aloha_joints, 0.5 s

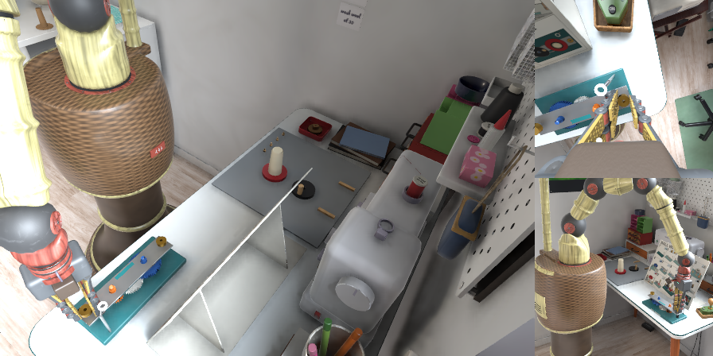R joints 51 30 39 82 0 28 -30, 397 -446 830, 1 0 -100, -36 -93 0, 22. Torso joints 287. Base. Camera 821 -559 1542, -29 64 -71, 87 49 8
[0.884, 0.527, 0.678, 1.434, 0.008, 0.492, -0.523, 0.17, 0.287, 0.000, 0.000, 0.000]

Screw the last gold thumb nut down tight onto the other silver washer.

[0.882, 0.529, 0.676, 1.433, 0.001, 0.497, -0.472, 0.13, 0.287, 0.000, 0.000, 0.000]
